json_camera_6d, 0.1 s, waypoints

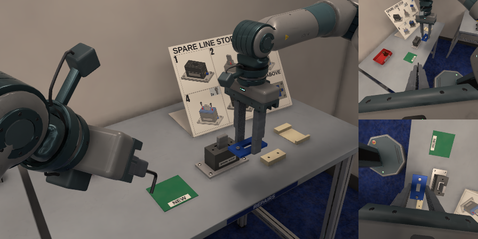R 168 58 815, 6 87 49, -54 -39 75, 47. L -65 71 495, 33 29 90, 91 16 -39, 4. Base. Camera 586, -5 -87 -49
{"right": {"position": [0.168, 0.058, 0.815], "rotation": [-0.841, 0.306, -0.447, -0.539, -0.388, 0.748], "gripper": 0.047}, "left": {"position": [-0.065, 0.071, 0.495], "rotation": [0.255, -0.945, 0.205, 0.907, 0.161, -0.389], "gripper": 0.004}, "base": [0.000, 0.000, 0.000]}

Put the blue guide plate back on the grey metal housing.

{"right": {"position": [0.123, 0.017, 0.873], "rotation": [-0.844, 0.305, -0.441, -0.534, -0.394, 0.748], "gripper": 0.037}, "left": {"position": [-0.065, 0.071, 0.496], "rotation": [0.260, -0.944, 0.204, 0.908, 0.166, -0.386], "gripper": 0.000}, "base": [0.000, 0.000, 0.000]}
